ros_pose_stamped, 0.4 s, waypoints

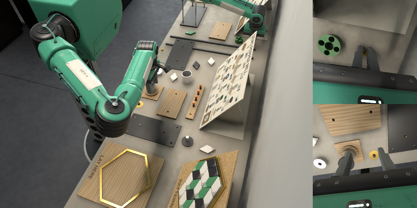R 371 -74 133, 0 0 -100, 0 -100 0, 59. L 740 525 15, 0 20 -98, 100 0 0, 11. Base. Camera 764 -790 975, -31 57 -77, 92 37 -10
right_pose: {position: {x: 0.3706, y: -0.0741, z: 0.1333}, orientation: {x: 1.000, y: 0.000, z: 0.002, w: 0.002}}
right_gripper: {position: 0.0595}
left_pose: {position: {x: 0.7400, y: 0.5249, z: 0.0149}, orientation: {x: -0.703, y: -0.704, z: -0.071, w: 0.073}}
left_gripper: {position: 0.0106}
base: {forward: 0.0000, left: 0.0000, turn_left: 0.000}

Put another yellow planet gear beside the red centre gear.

right_pose: {position: {x: 0.3706, y: -0.0739, z: 0.1332}, orientation: {x: 1.000, y: -0.001, z: 0.002, w: 0.002}}
left_pose: {position: {x: 0.7278, y: 0.5083, z: 0.0612}, orientation: {x: -0.709, y: -0.698, z: -0.072, w: 0.073}}
left_gripper: {position: 0.0000}
